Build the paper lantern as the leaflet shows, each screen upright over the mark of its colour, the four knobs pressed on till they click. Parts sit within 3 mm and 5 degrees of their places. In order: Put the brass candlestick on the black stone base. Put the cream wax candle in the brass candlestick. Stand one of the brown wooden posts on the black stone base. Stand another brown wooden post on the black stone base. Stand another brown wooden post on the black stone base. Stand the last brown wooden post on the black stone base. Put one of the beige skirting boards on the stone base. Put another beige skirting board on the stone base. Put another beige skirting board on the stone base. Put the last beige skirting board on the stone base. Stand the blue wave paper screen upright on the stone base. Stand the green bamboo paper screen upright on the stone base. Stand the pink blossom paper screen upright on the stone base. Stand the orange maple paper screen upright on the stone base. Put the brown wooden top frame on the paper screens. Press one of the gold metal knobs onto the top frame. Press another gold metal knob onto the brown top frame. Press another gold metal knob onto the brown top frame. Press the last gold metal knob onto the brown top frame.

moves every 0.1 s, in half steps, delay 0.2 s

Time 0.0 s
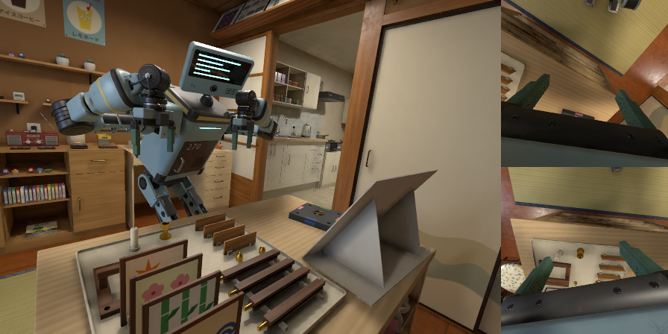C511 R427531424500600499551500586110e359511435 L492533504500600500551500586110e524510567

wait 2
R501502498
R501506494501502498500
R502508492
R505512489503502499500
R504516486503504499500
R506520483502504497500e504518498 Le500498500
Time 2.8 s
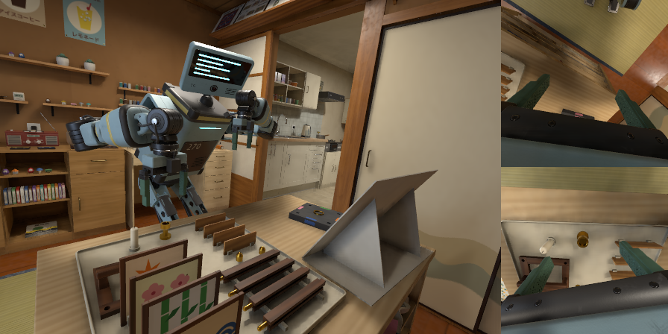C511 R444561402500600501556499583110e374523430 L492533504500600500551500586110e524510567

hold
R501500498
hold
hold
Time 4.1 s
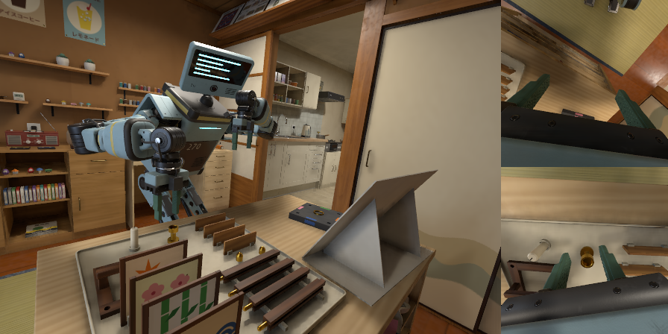C511 R445573402500600499556501583048e374525431 L492533504500600500551500586110e524510567

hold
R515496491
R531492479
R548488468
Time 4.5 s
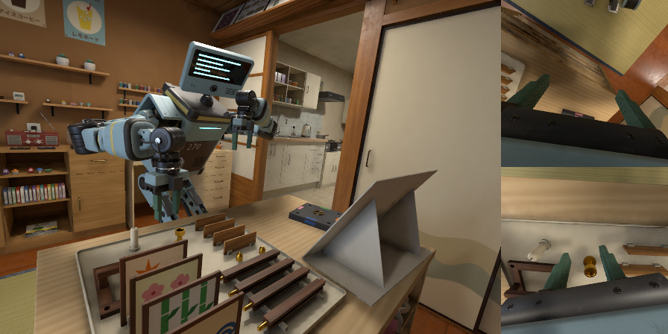C511 R445573401500600499556501583048e374525431 L492533504500600500551500586110e524510567

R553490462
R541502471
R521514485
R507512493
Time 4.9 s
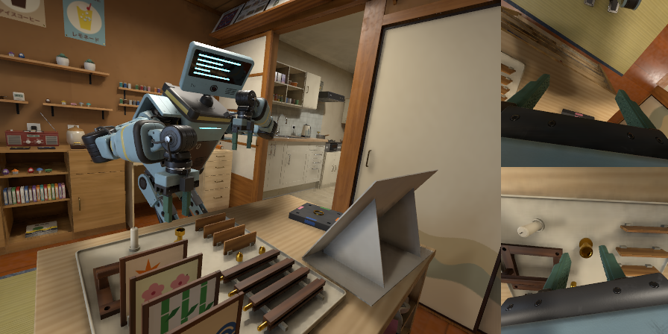C511 R455571395500600500556500583048e386530429 L492533504500600500551500586110e524510567

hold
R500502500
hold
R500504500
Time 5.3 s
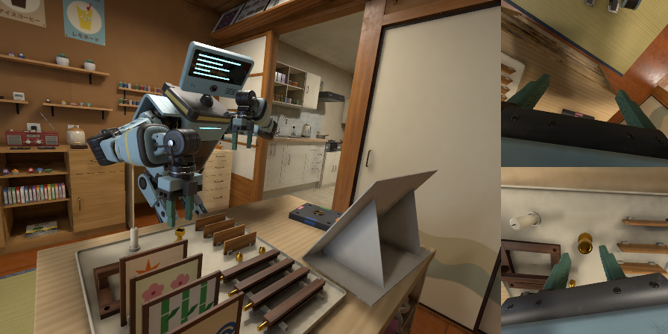C511 R456573393500600500556501583048e390532429 L492533504500600500551500586110e524510567

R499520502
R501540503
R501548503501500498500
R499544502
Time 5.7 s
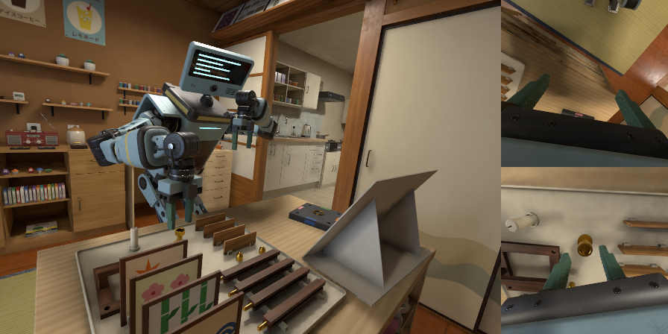C511 R456576393500600499556501583048e390532430 L492533504500600500551500586110e524510567

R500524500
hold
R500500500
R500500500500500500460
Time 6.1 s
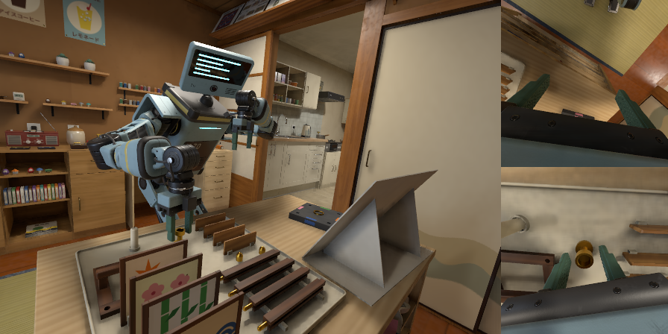C511 R456583394500600500556500583048e389535430 L492533504500600500551500586110e524510567

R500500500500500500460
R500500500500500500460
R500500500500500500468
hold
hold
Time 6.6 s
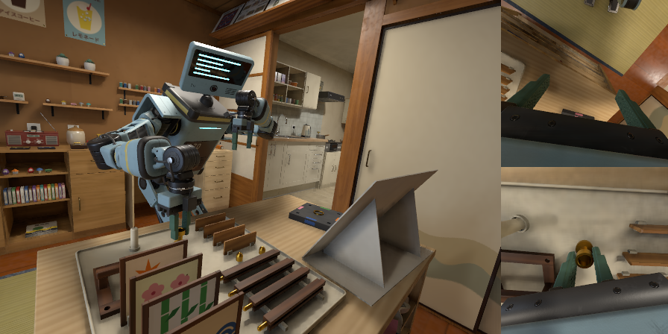C511 R456583394500600500556500583027e389535430 L492533504500600500551500586110e524510567

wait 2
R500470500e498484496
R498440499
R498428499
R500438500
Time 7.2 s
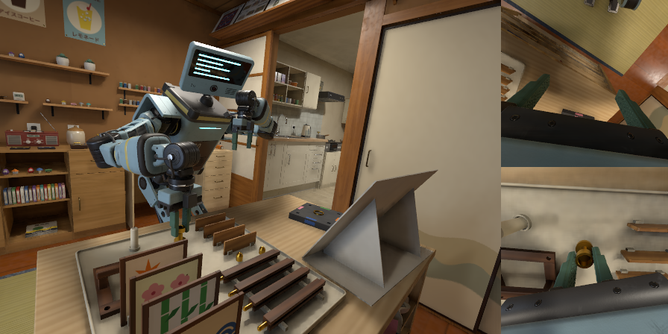C511 R456579393500600500556500583026e389534430 L492533504500600500551500586110e524510567

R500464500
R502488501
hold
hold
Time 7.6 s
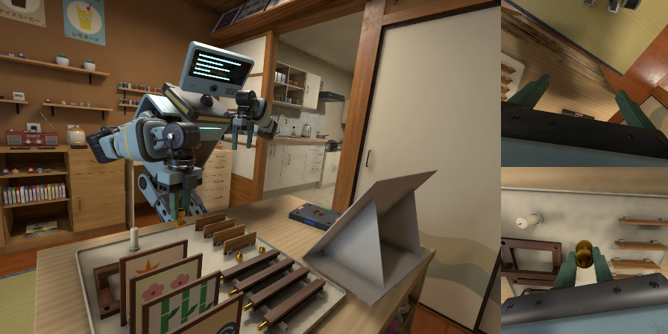C511 R456569394500600500556500583026e390530429 L492533504500600500551500586110e524510567

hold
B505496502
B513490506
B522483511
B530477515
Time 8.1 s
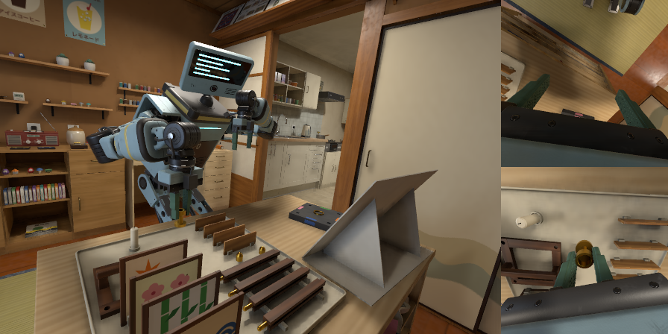C511 R457568393500600500556500583026e390530428 L492532504500600500551500586110e525510566

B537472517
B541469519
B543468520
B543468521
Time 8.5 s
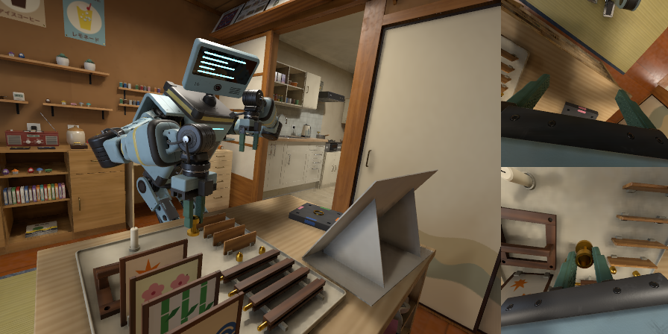C511 R470568381500600500552500585026e402530413 L501532493500600500547500588110e531510557

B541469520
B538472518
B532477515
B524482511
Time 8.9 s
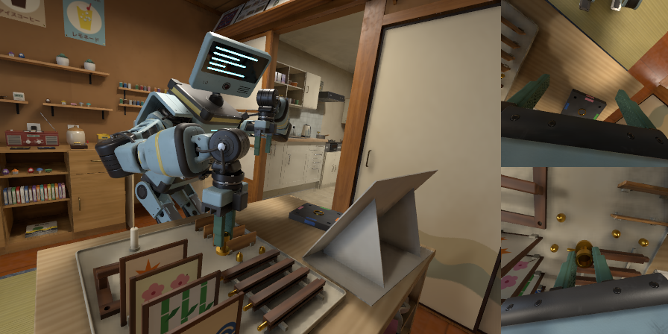C511 R494569362500600500546500589026e426530387 L517533475500600500541500591110e543510540

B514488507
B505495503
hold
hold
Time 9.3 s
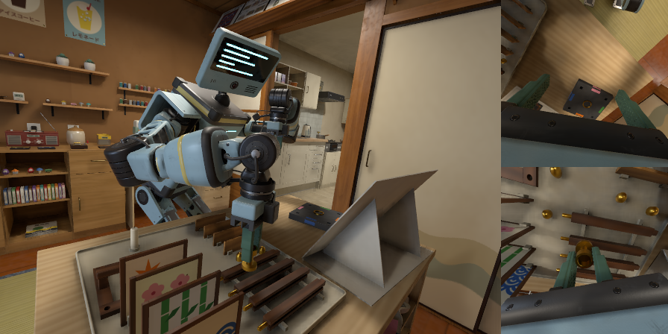C511 R505569354500600500544500590026e434530380 L525533468500600500538500592110e548510535

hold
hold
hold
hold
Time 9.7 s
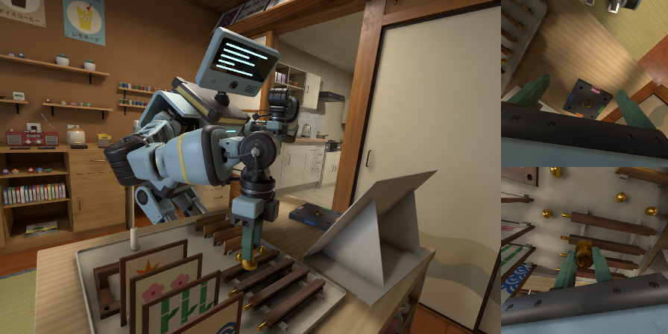C511 R505569354500600500544500590026e434530380 L524532468500600500538500592110e547510535

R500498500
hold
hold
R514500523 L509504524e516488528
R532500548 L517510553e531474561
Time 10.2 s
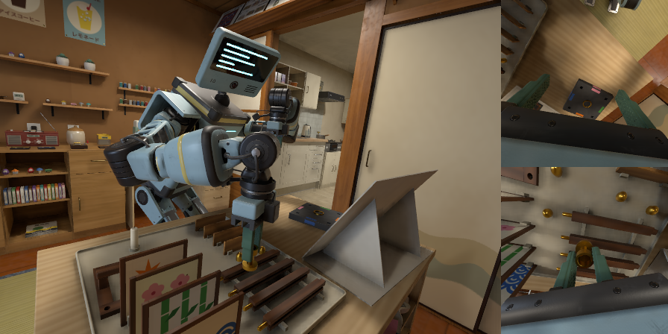C511 R505569354500600500544500590026e434530379 L524533468500600500538500592110e547510535

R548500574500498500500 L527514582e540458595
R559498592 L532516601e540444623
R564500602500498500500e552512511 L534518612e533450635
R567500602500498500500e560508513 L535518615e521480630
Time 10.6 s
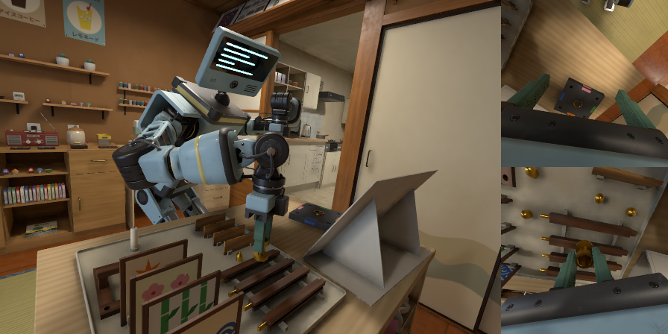C511 R513569365500600500543500590026e438532380 L529535481500600500538500592110e553505547

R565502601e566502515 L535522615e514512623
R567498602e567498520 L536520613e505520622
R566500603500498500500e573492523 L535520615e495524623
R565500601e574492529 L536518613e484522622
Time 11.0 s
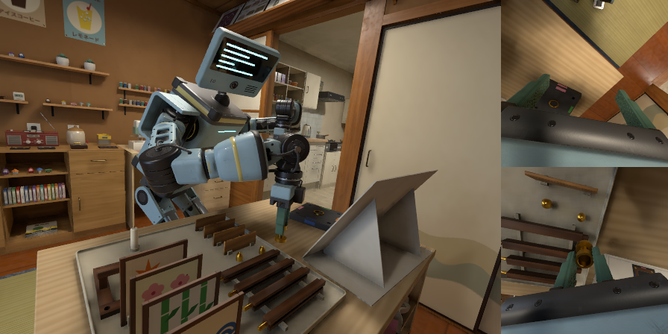C511 R527569387500600500542500591026e451533383 L536540506500600499538500592110e558500575

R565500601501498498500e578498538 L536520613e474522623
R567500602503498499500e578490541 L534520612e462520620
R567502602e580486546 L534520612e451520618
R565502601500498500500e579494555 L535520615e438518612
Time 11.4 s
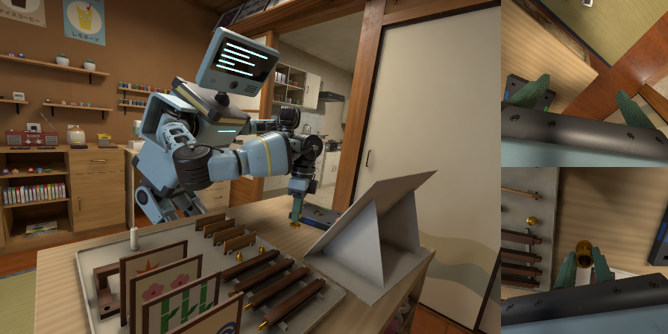C511 R542569410500600500541500591026e467533390 L544544530500600499538501592110e555505603

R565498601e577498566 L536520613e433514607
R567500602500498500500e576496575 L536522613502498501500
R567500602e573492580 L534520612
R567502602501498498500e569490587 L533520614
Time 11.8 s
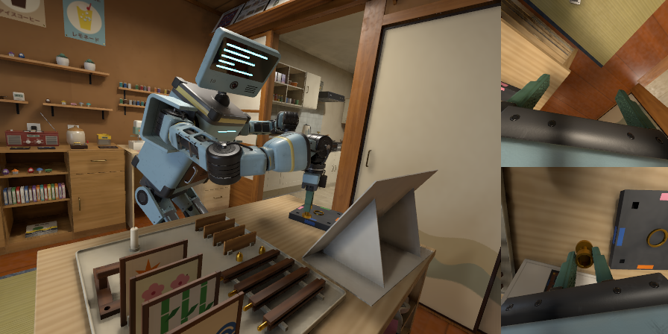C511 R556570432500600500540500592026e484531402 L552548555500600499538501592110e542509628

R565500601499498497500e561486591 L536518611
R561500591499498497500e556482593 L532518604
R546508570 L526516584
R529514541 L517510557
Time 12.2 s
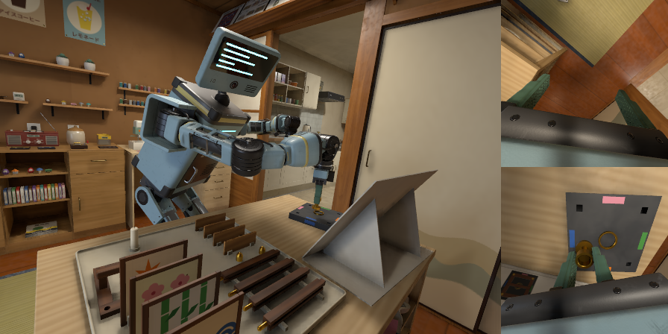C511 R571570454500600500539500592026e500528421 L560553579499600500538501593110e525510645

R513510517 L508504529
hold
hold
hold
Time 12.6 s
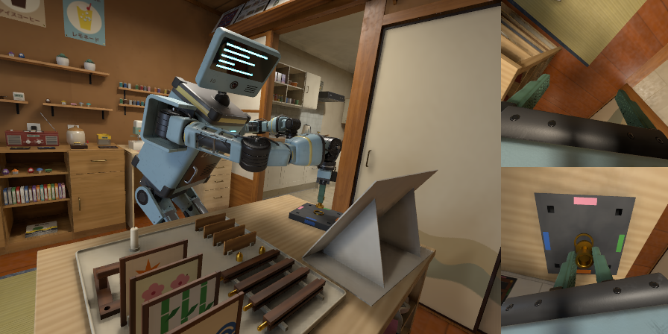C511 R576572462501600500539500592026e505527433 L563555590500600500538500593110e516510651

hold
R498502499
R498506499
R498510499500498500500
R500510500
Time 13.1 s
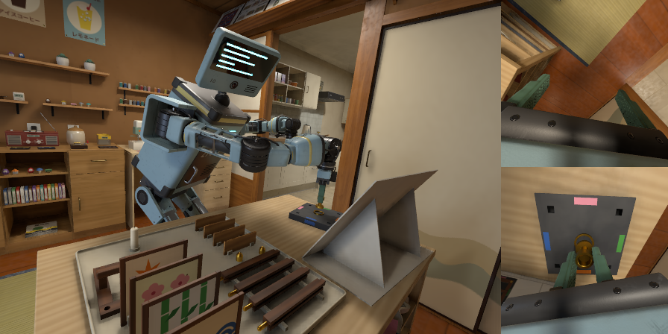C511 R576573462501600500539500592026e505527433 L563555590500600500538500593110e516510651

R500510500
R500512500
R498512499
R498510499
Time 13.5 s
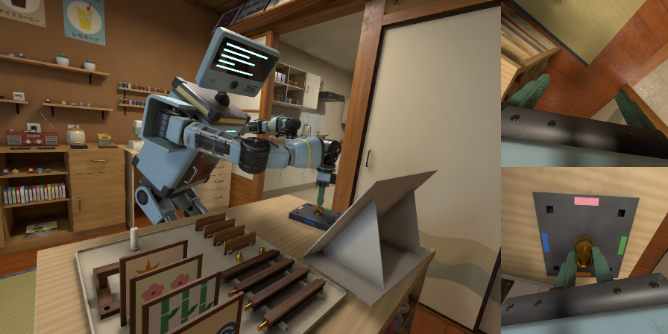C511 R576575462500600500538500593026e505528433 L563555590500600500538500593110e516510651

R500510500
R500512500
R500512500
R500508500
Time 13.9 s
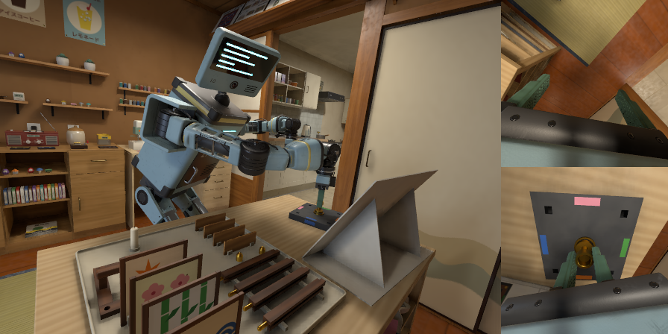C511 R576578461501600500538500593026e505530433 L563555590500600500538500593110e516510651

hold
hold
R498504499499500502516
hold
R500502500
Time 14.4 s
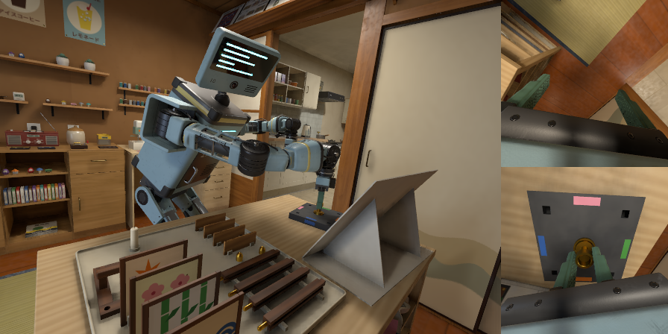C511 R576579461501600500538500593026e504531433 L563555590500600500538500593110e516510651

hold
hold
hold
R500474500
R497446498
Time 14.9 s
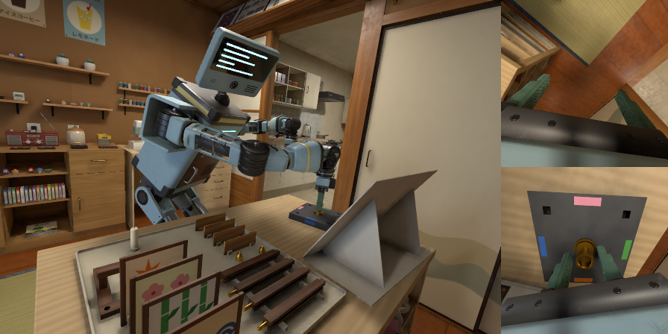C511 R576579461500600500538500593042e505531433 L563555590500600500538500593110e516510651

R478424486
R453422474500500500497e479474438
R426448460e459480409
R403482448e440480391
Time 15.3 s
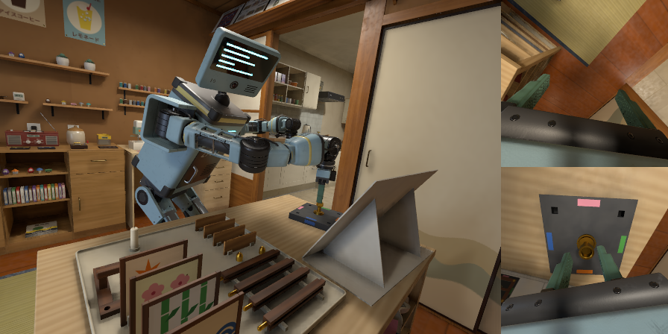C511 R574569460500600500538500593042e504527430 L563555590500600500538500593110e516510651

R393500442501498503500e426490391
R390504442e422502405
R392506443e414492410
R393506444e409488419
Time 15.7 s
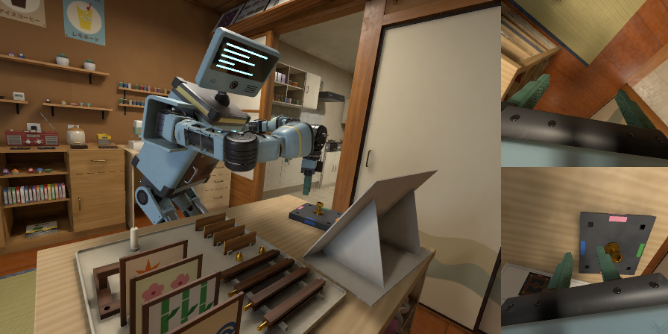C511 R555562450501600499537500593039e492523409 L563555590500600500538500593110e516510651

R392504443501498503500e404494427
R390504442
R392506443
R393504444
